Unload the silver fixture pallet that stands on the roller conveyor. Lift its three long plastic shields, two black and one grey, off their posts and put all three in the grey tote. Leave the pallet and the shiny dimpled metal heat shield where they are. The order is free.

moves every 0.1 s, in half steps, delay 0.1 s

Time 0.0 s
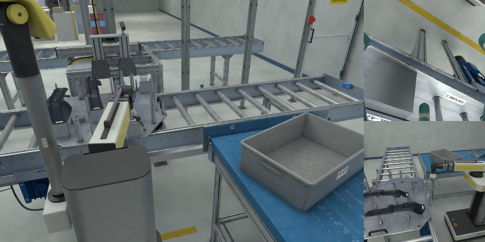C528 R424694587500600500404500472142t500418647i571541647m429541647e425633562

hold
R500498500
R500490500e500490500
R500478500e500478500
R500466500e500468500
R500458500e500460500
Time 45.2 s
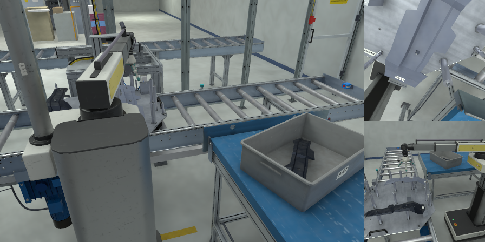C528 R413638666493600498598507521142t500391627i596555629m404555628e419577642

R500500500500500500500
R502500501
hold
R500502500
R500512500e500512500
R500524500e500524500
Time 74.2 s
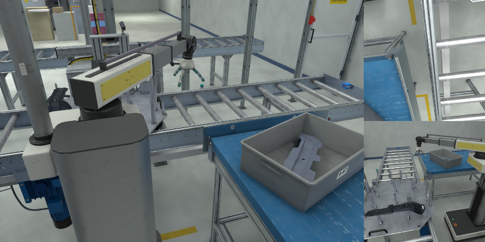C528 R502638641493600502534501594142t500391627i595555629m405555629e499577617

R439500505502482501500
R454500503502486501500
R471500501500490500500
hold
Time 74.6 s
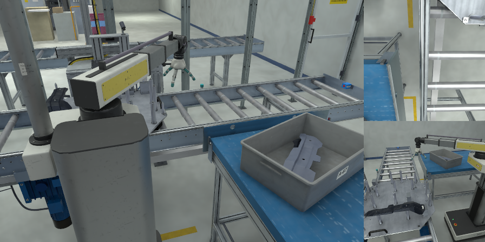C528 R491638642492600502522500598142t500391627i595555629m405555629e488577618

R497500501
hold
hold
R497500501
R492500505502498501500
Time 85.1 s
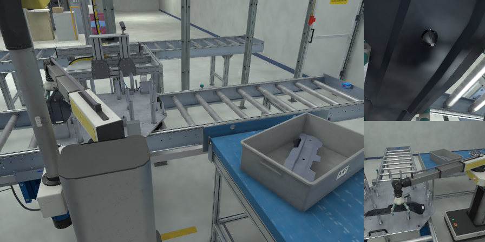C528 R286675653486599496403486480130t500432647i566538647m436537647e309615635

Rt500510501i485491503m515491502
Rt500510501
Ri494492501m508492501
Rt500508501i496491501m506491501
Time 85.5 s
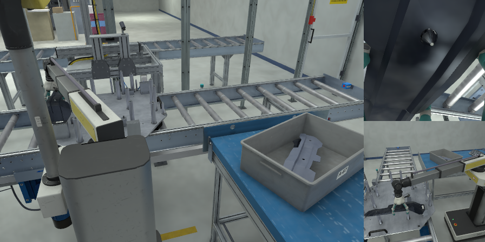C528 R286675653486599496403486480114t500435648i555535649m446534648e309615635

Ri497491501m505490501
hold
Ri498490501m504490501
hold
Ri498490501m503489501
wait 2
Ri499490501m503490501
hold
Ri500490501m502489501
hold
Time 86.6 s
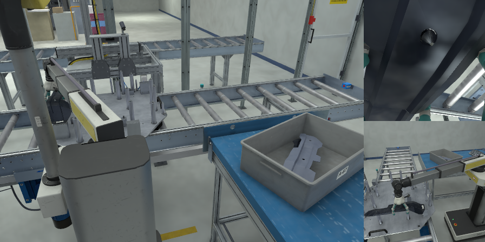C528 R286675653486599496403486480116t500432647i557533649m445533648e309615635

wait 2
R503498499
R503496499
R503492499
R503490499
R503490499
R503492499
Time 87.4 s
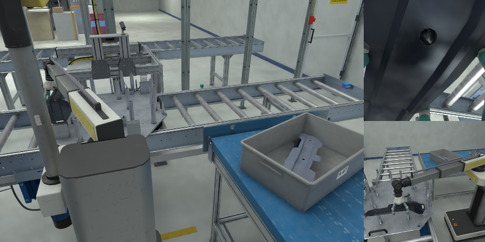C528 R286674653486599496403486480116t500432647i557533649m445533648e309614635

R502492501
R502494501
R500496500
hold
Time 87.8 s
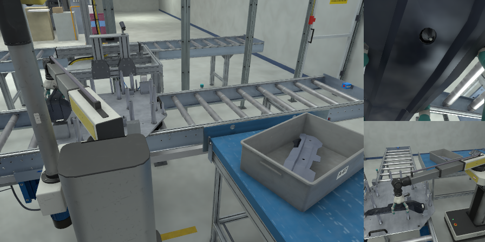C528 R286673653486599496403486480116t500432647i557533649m445532648e309612635

R500498500
hold
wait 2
R500498500
R501488498e499488502
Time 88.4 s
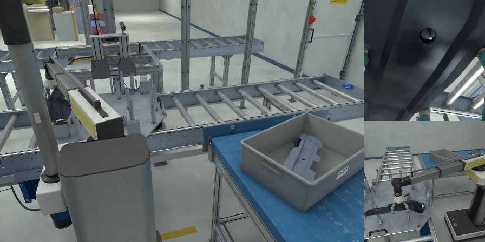C528 R286673653486599496403486480116t500432647i557532649m445532648e309612635

R501474498t500513502m501490501e499474502
R501460498e499462502
R500446500e501456503
R500438500e502454504
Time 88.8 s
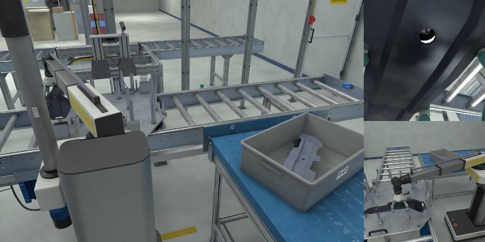C528 R286667653486599496403485480116t500432647i557533649m445532648e309608635

R502438501e502454504
R500440500e501454503
R500440500e499454502
R500440500e499454502
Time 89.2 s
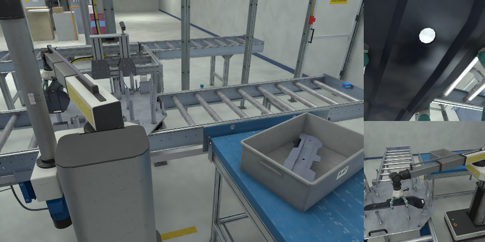C528 R286657653485599496403485480116t500432647i557533649m444532648e310598635

R501440498e499454502
R501438498e499454502
R500440500e499454502
R500440500e499454502
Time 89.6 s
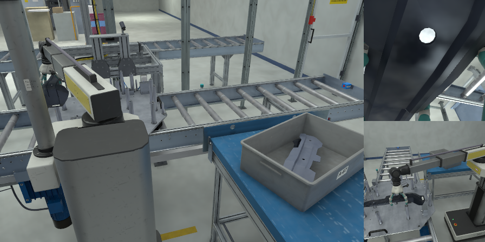C528 R286647653485599496403485480116t500432647i557533649m444532648e310588635

R500444500e497454501
R501456498e496458500
R500474500e497474501
hold
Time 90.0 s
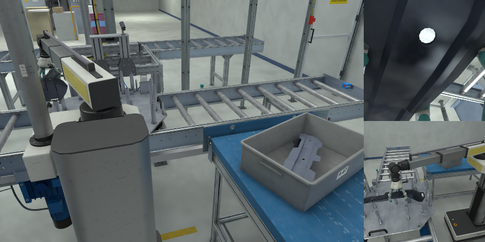C528 R286637653486599496403486480116t500432647i557533649m444532648e309578635

hold
hold
R501498498
hold
R504500500
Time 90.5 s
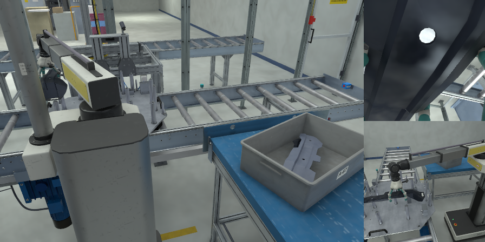C528 R286637653486599496403486480116t500432647i557533649m444532648e309577635

R511500504
R526500511
R544498517500502500500
R563498524
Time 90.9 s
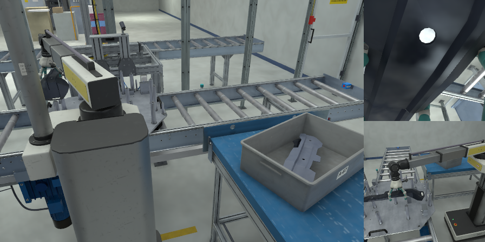C528 R290637655486599496403486480116t500432647i557533649m444532648e311577636

R581498528501504498500
R597500532499506497500
R614500535499506497500
R629500537501506498500
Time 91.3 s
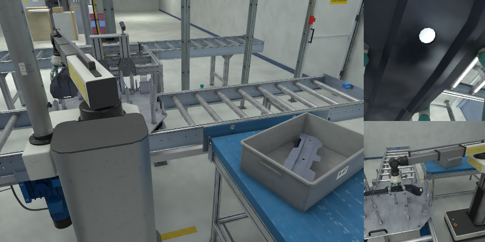C528 R307637661487599496402486483116t500432647i557533649m444532648e325577640

R644500535501508498500
R655500532501508498500
R666500527501508498500
R675500523501508498500
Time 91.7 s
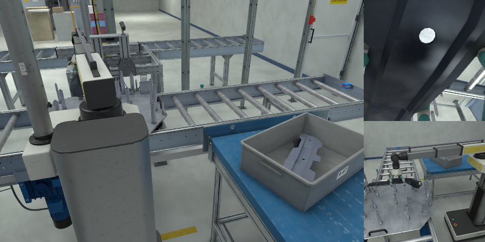C528 R338637668487599497402487488116t500432647i557533649m444532648e351577646

R682500515501510498500
R687500507501510498500
R689500499499510497500
R690500490499510497500
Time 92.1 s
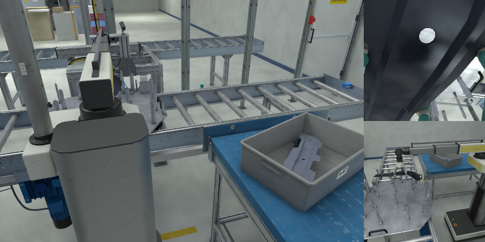C528 R376637670487599499401487495116t500432647i557533649m444532648e385577647

R688500482499510497500
R684500473501510498500
R677500466501510498500
R669500459499510497500
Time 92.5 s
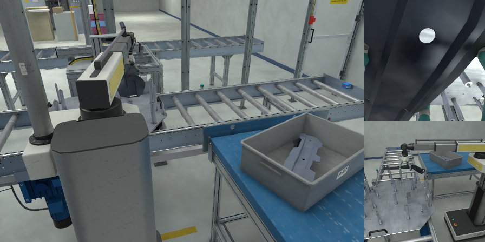C528 R414637666487599500401487502116t500432647i557533649m444532648e419577642

R660500454499510497500
R651500450499510497500
R639500446499508497500
R626500445499508497500
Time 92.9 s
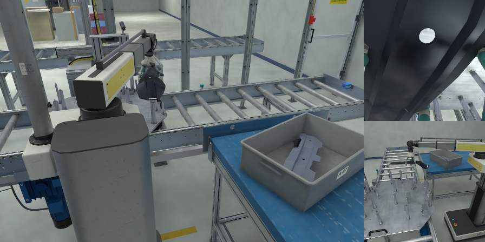C528 R447637656488599500401488509116t500432647i557533649m444532648e448577633

R613500447499508497500
R600500450499506497500
R586500454499506497500
R572500457
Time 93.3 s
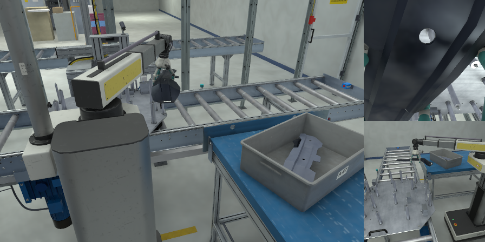C528 R470637645489599500402489514116t500432647i557532649m444532648e469577622

R558500462501504498500
R546500469
R531500479500502500500
R519500488498502499500
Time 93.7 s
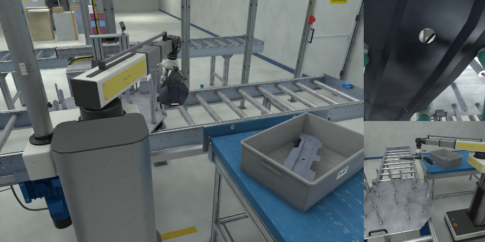C528 R481637638489599501402489516116t500432647i557533649m444532648e479577614

R508500495
hold
hold
hold
R505500499
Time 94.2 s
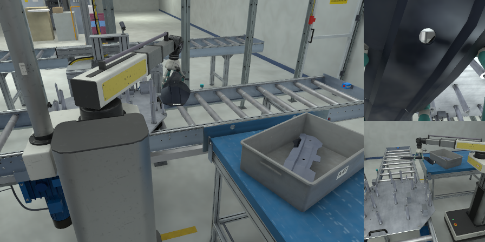C528 R483637637489599500402489517116t500432647i557533649m444532648e482577613

R515500498
R533500496500502500500
R547500495500504500500
R562500493500504500500
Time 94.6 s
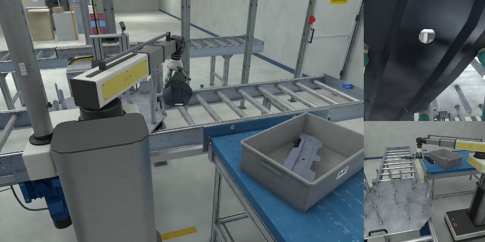C528 R488637637489599501402489518116t500432647i557533649m444532648e484577613

R575500491500504500500
R590500486498506499500
R602500482499506497500
R613500474501506498500
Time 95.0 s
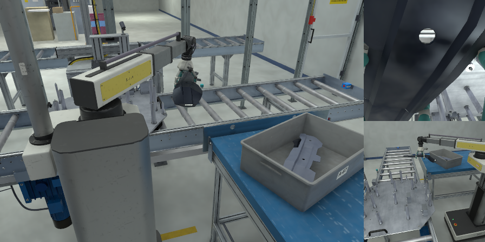C528 R504637634489599500403489522116t500432647i557533649m444532648e498577611

R624500467500508500500
R635500462498508499500
R642500454498508499500
R648500444499508497500
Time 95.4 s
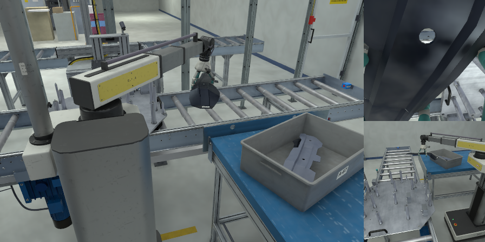C528 R530638627489599501404489527116t500432647i557533649m445532648e520577606

R652500432501510498500
R655500425500510500500
R654500417498510499500
R653500407498510499500
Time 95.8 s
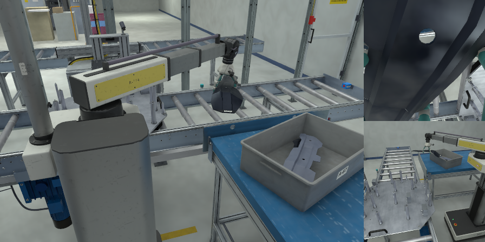C528 R562637613488599502406488533116t500432647i557533649m445532648e548577595

R649500398498510499500
R646500392500510500500
R639500388500510500500
R633500383498508499500
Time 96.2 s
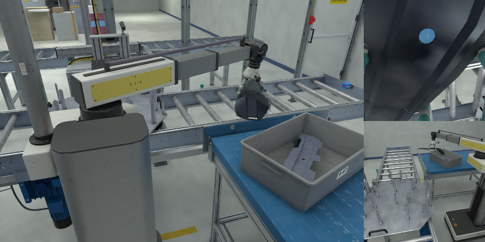C528 R593637592488599502409488540116t500432647i557533649m445532648e577577577

R622500382498508499500
R613500381498508499500
R603500382498508499500
R592500385500508500500
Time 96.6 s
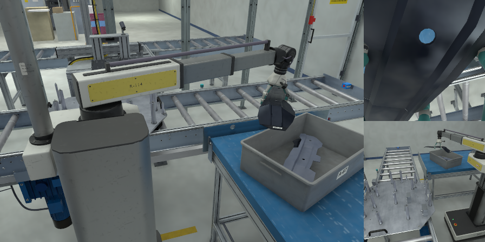C528 R618637567488599503412488545116t500432647i557533649m445532648e601577556

R581500392500508500500
R570500402498506499500
R560500412498506499500
R549500422
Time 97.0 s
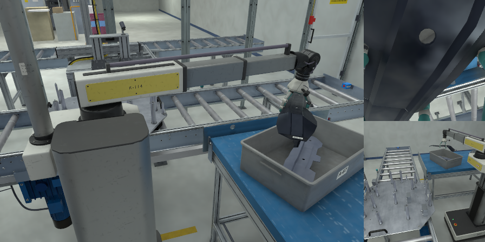C528 R634637545487599503414488549116t500432647i557533649m445532648e617577536

R539500435501504498500
R531500448
R521500466500502500500
R511500478
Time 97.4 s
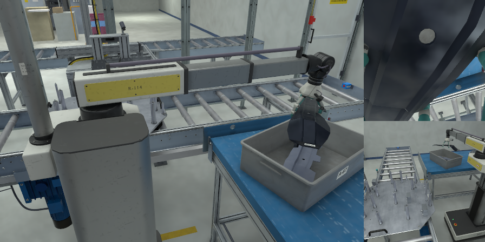C528 R642637533488599504415487552116t500432647i557533649m445532648e625577523

R502500492498500499500
hold
hold
hold
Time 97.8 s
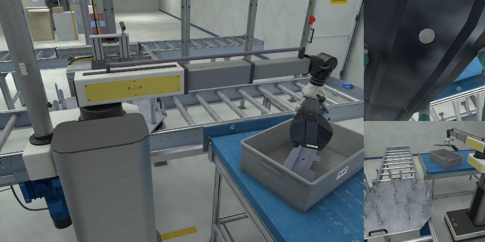C528 R643637531488599503415488552116t500432647i557533649m445532648e626577521

hold
R500504500e503508499
R500514500e503516499
R500526500e503528499
R500536500e500538500
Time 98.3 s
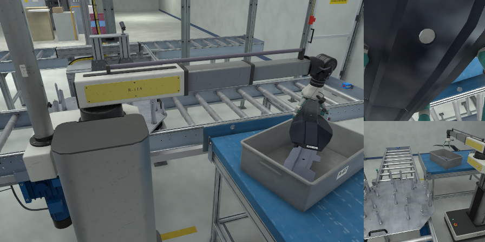C528 R643639531488599504415488552116t500432647i557533649m445532648e626578521

R500546500e500542500
R500556500e497546501
R497558501e497546501
R497558501e497546501
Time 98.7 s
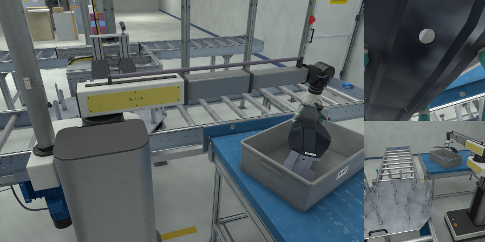C528 R643648531488599503415488552116t500432647i557533649m445532648e626586521

R500556500e500546500
R500558500e503546499
R500558500e500546500
R498556499e500546500
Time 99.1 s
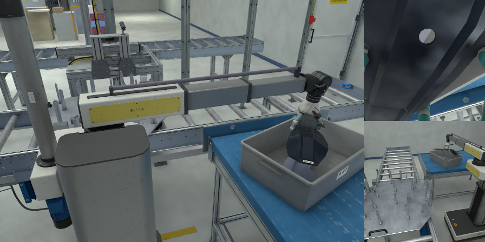C528 R643659531488599503415488552116t500432647i557533649m445532648e626596521

R500556500e502546501
R500558500e500546500
R500558500e500546500
R498556499e500546500
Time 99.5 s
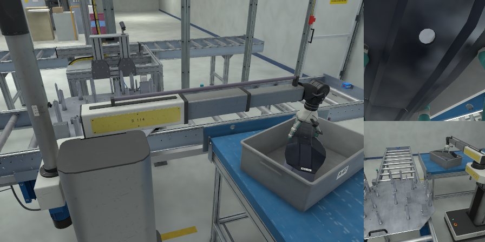C528 R643668531488599503415488552116t500432647i557533649m445532648e626606521

R498556499e500546500
R500556500e500546500
R500558500e502546501
R500556500e502546501
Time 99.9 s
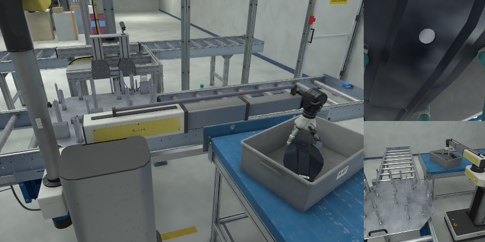C528 R643678531488599503415488552116t500432647i557533649m445532648e626616521

R500556500e500546500
R500552500e502546501
R500546500e503546499
R498532499e503536499
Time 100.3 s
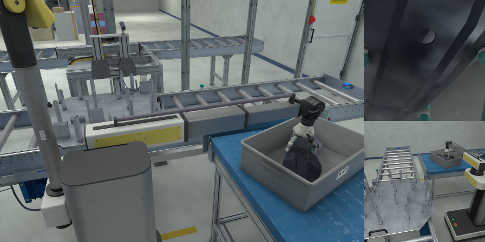C528 R643688531488599503415488552116t500432647i557533649m445532648e626626521

R498516499e501518498
Re500506500
hold
hold
hold
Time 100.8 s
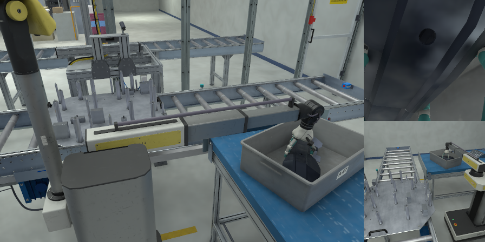C528 R643692531488599504415488552116t500432647i557533649m445532648e626631521

R499500502
R499502502
R500502500
R500504500
R500504500
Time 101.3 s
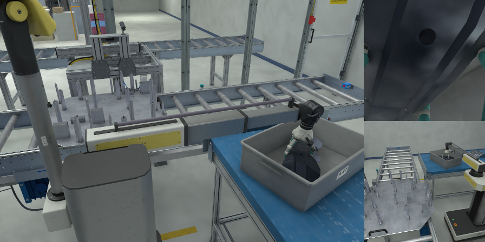C528 R643692531488599503415488552116t500432647i557533649m445532648e626631521

R500506500
R500506500
R500506500
R500506500
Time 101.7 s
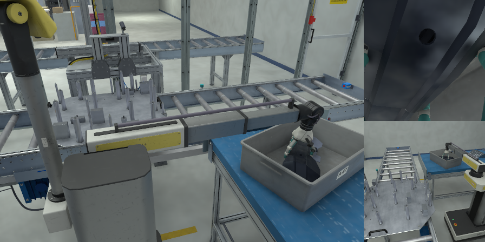C528 R643693531488599503415488552116t500432647i557533649m445532648e626633521

R498508499e501510498
R498510499e501512498
R500498500e500500500
Re502496501
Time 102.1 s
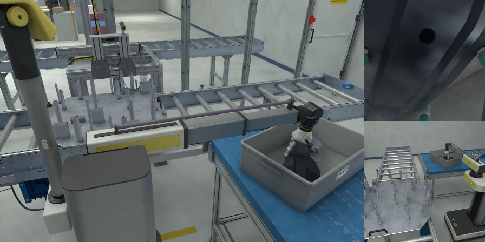C528 R643695531489599503415489552116t500432647i557532649m444532648e626634521

hold
hold
hold
Rt500512502i498494501m502494501
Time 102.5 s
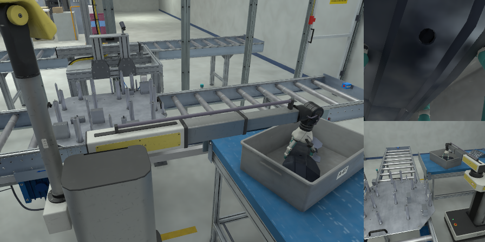C528 R643694531488599503415488552116t500431647i557532649m445532648e626633521

R498500499t500506501i499496500m501496500
Rt500499500i500499500m500499500
Ri501500500m499500500
hold
Rt500501500i502500500m498500500
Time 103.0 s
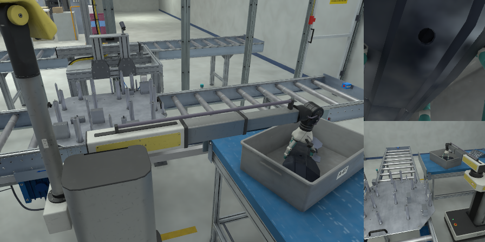C528 R643694531488599503415488552120t500429646i558534648m444533648e626633521

Rt500500501
Rt500495500i506502500m494502500
Rt500490500i512506499m488506499
Rt500489499i514508496m484508497
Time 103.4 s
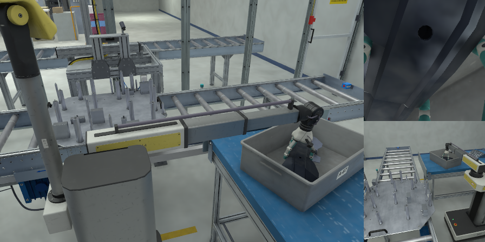C528 R643694531488599503415488552128t500425647i562535648m440535648e626633521

Rt500489497i513508494m487508495
Rt500491496i511507493m490506494
Rt500491494i511507492m491506493
Rt500489493i510506491m490506492
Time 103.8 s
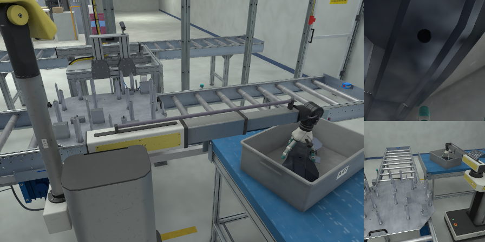C528 R643694531488599503415488552142t500412643i578544642m424543643e626633521

Rt500489492i511506491m490506492
Rt500489491i511507491m489506492
Rt500490491i510506493m489507492
Rt500491492i507504495m491505493
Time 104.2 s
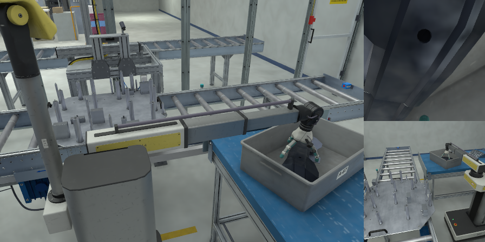C528 R643694531488599503415488552142t500398633i590552633m412551634e626633521

hold
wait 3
R500500500
R500492500e502494501
R500480500e502480501
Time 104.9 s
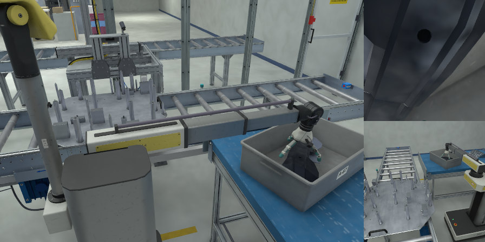C528 R643694531488599503415488552142t500391627i595555629m406554630e626633521

R500464500e502466501
R500450500e503456499
R500440500e504452500
R500440500e503454499
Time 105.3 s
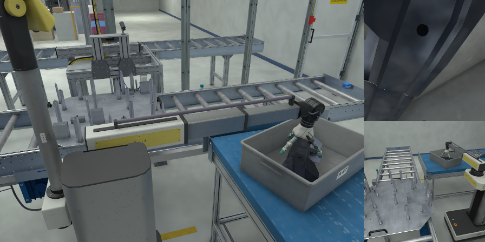C528 R643688531488599503415488552142t500391627i595555629m406554630e626627521

R500440500e503454499
R500440500e503454499
R500440500e502454501
R500440500e500454500
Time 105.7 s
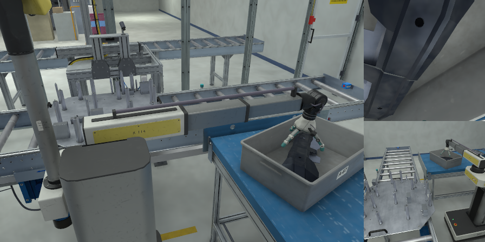C528 R643678531487599504415487552142t500391627i595555629m406554630e627617521

R500440500e500454500
R500440500e500454500
R500444500e500454500
R500452500e497454501
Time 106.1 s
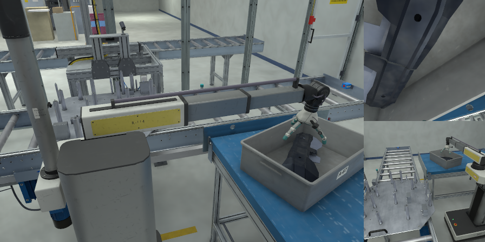C528 R643668531487599504415487552142t500391627i595555629m406554630e627607521

R497466501e497466501
hold
R500500500
hold
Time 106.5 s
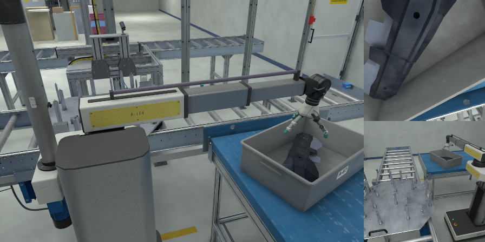C528 R643661531488599503415488552142t500391627i595555629m406554630e626600521

hold
hold
hold
hold
